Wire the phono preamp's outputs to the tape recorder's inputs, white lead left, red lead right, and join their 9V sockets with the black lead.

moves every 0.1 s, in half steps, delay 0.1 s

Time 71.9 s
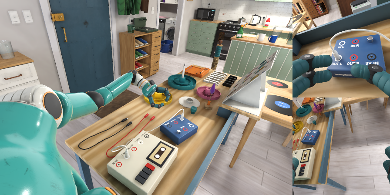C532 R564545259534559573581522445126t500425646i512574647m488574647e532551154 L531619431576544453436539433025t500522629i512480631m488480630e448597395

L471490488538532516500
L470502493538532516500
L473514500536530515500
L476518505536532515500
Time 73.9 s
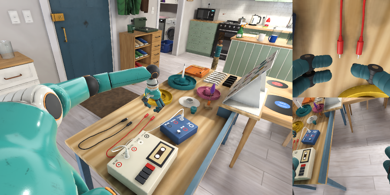C532 R564545259534559573581522445126t500425646i512574647m488574647e532551154 L515635438508599511417500556025t500522629i512480631m488480630e443583401

L502526491500498500500
L502550484
L501554488
L502546494
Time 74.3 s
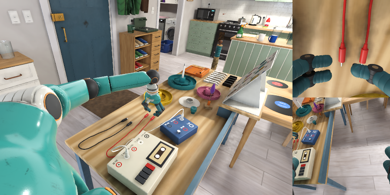C532 R564545259534559573581522445126t500425646i512574647m488574647e532551154 L516642436507599511416500555025t500522629i512480631m488480630e443586400

L500538497
L501530498
L504520498
L507512498
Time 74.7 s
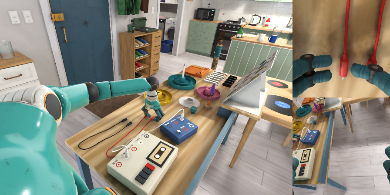C532 R564545259534559573581522445126t500425646i512574647m488574647e532551154 L516650435507599511416500555025t500522629i512480631m488480630e444590399

L508510496
L509510494500498500500
L508508493
L505506496
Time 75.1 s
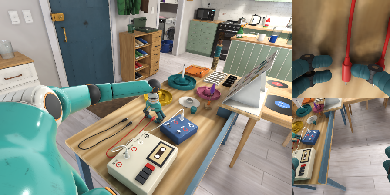C532 R564545259534559573581522445126t500425646i512574647m488574647e532551154 L518652434507599511416500554025t500522629i512480631m488480630e445591398

L503504500
hold
hold
Lt500494500i500505500m500505500
hold
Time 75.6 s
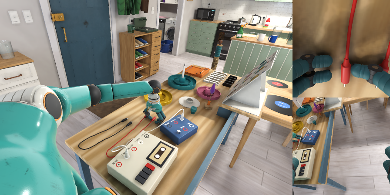C532 R564545258534559573581522445126t500425646i512574647m488574647e532551154 L518653434507599511416500554024t500522629i512480630m488480630e445592398

Lt500495500i500505500m500505500
Lt500497500i500505500m500505500
Lt500497500i500505500m500505500
Lt500497500i500505500m500505500
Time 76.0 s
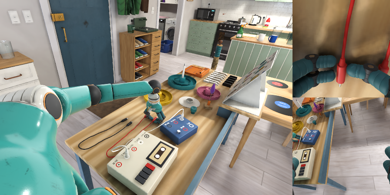C532 R564545259534559573581522445126t500425646i512574647m488574647e532551154 L518653434507599511416500554013t500516630i512486630m488485630e445592398

Lt500501500i500505500m500501500
Li500505500m500499500
Lt500495497i500503498m500505498
Lt500488492i500506495m500509495
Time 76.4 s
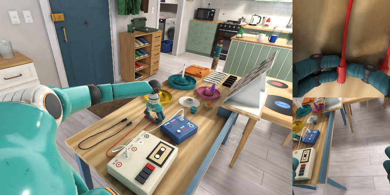C532 R564545258534559573581522445126t500425646i512574647m488574647e532551154 L518653434507599511416500554009t500516630i512491631m488488631e445592398

Lt500484489i500509493m500513493
Lt500485491i500511494m500513493
Li500511494
hold
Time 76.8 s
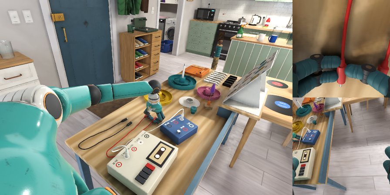C532 R564545259534559573581522445126t500425646i512574647m488574647e532551154 L518653434507599511416500554005t500513628i512491629m488489630e445592398

L501496498t500485491i500512494
L501488498
L500480500
L500474500
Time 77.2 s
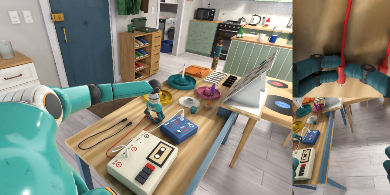C532 R564545259534559573581522445126t500425646i512574647m488574647e532551154 L518651434507599511416500554005t500512629i512492630m488489631e445591398

L500468500t500485490i500512493m500514492
L500462500
L500468500
hold
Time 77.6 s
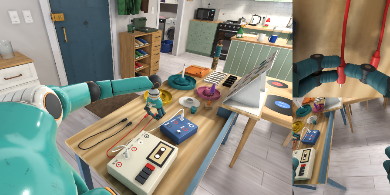C532 R564545259534559573581522445126t500425646i512574647m488574647e532551154 L518644434507599512416500554005t500512629i512492630m488489631e445587400

hold
L500500500
hold
L500488500498500499500
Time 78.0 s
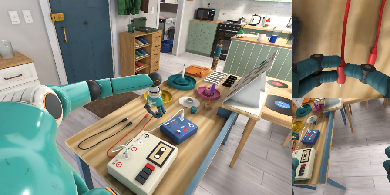C532 R564545259534559573581522445126t500425646i512574647m488574647e532551154 L518643434507599511416500554005t500512629i512492630m488489631e445587400

L501470498497498498500
L502460497489492494500
L502462494479484492500
L504464488472478487500
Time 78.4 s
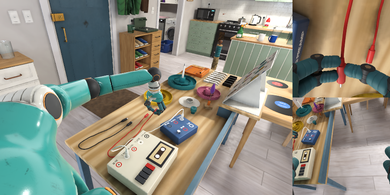C532 R564545258534559573581522445126t500425646i512574647m488574647e532551154 L519635433511599503413508548005t500512629i512492630m488489631e445585400

L507468478469474484500
L510474473465472484500
L514480475463472482500
L518482479463470482500
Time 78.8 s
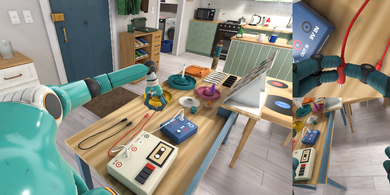C532 R564545258534559573581522445126t500425646i512574647m488574647e532551154 L521630428523596484408526528005t500512629i512492630m488489631e444586400

L520482483463470482500
L522480487463472482500
L523484490463472482500
L523484492464472481500
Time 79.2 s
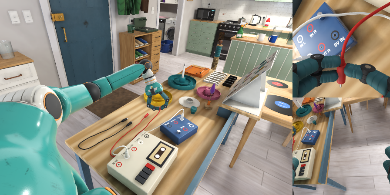C532 R564545259534559573581522445126t500425646i512574647m488574647e532551154 L526625424541585465409542497005t500512629i512492630m488489631e445590399

L521486496463472482500
L521486496463472482500
L522486494462474484500
L523486492462474484500
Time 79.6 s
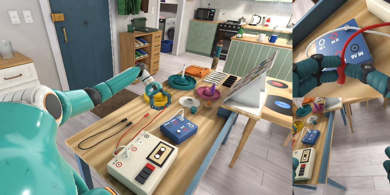C532 R564545259534559573581522445126t500425646i512574647m488574647e532551154 L531621422559566454420548465005t500512629i512492630m488489631e445595396

L525484494459474484500
L525488494460474487500
L526488492460474487500
L527492490460476487500
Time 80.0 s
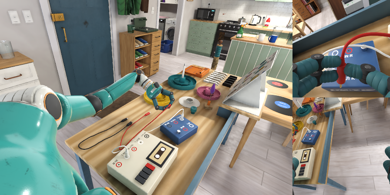C532 R564545259534559573581522445126t500425646i512574647m488574647e532551154 L537618421575544451434540437005t500512629i512492630m488489631e447601392

L530502490458476489500
L527514490457476490500
L522526491459476492500
L514530495462478494500
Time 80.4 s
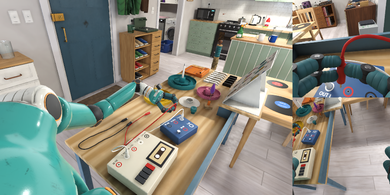C532 R564545259534559573581522445126t500425646i512574647m488574647e532551154 L544619418587520456452518414005t500512629i512492630m488489631e448612384

L509530494466480495500
L505532496477486498500
L502536497488492499500
L501528498496496499500
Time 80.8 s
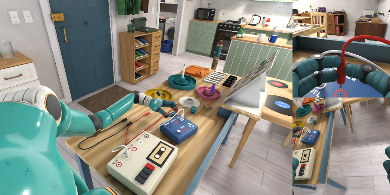C532 R564545258534559573581522445126t500425646i512574647m488574647e532551154 L545625418592511463462503408005t500512629i512492630m488489631e448617379

L501514498
hold
hold
hold
L500508500498500499500
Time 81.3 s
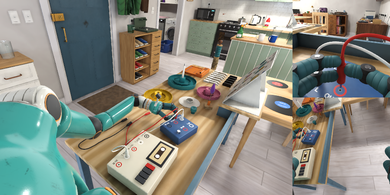C532 R564545259534559573581522445126t500425646i512574647m488574647e532551154 L545628418592511463463502407005t500512629i512492630m488489631e448618378

L502514501498500496500
L503514500498500496500
L504510498
L507508498
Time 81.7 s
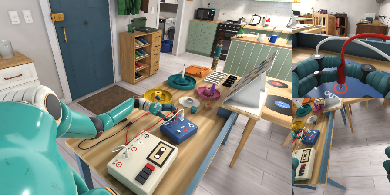C532 R564545259534559573581522445126t500425646i512574647m488574647e532551154 L546631418593508463463501407005t500512629i512492630m488489631e450619377

L507508498
L503510500
L500510500
hold
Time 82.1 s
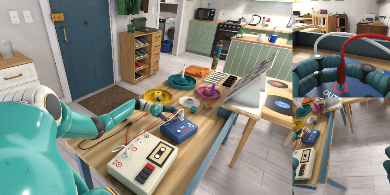C532 R564545259534559573581522445126t500425646i512574647m488574647e532551154 L547632417593508463463501407005t500512629i512492630m488489631e451619377

hold
hold
L499508502
L499512502
L497514500
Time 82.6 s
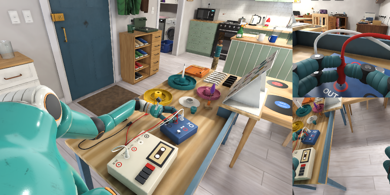C532 R564545258534559573581522445126t500425646i512574647m488574647e532551154 L547633417593508463463501407005t500512629i512492630m488489631e451619377

L497516500
L500520500
L500522500
hold
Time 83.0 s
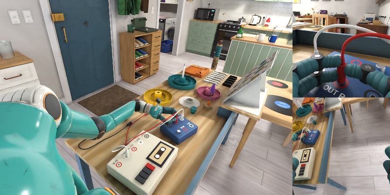C532 R564545258534559573581522445126t500425646i512574647m488574647e532551154 L547635417593508463463502407005t500512629i512492630m488489631e452618377

hold
L498508499
L498502499
L500498500
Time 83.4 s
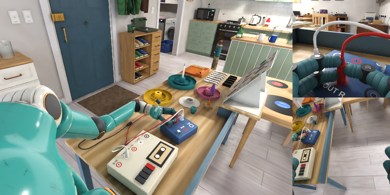C532 R564545258534559573581522445126t500425646i512574647m488574647e532551154 L547635417593508463463501407005t500512629i512492630m488489631e452619377

L500496500
L500498500
L500502500
hold
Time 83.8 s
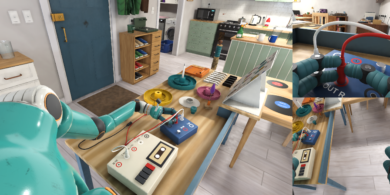C532 R564545259534559573581522445126t500425646i512574647m488574647e532551154 L547635417593508463463501407005t500512629i512492630m488489631e452619377

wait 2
Lt500486491i500510494m500513493
Lt500495495i500502497m500504496
Lt500505500i500492500m500495499
Lt500509502i500489501m500491500
Lt500509502i500488501m500491500
